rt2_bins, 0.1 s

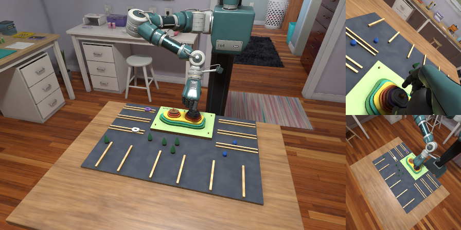R 481 -106 93, -1 -1 -100, 100 -1 -1, 28, tips 15 18 124, 15 77 125, 6 44 69, -10 40 61, -22 40 55. Camera 1282 -30 667, -78 -17 -60, -21 98 0

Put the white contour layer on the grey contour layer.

0 128 128 128 128 128 128 180 128 128 128 128 128 128 128 128 128 128 128 129 128 128 129
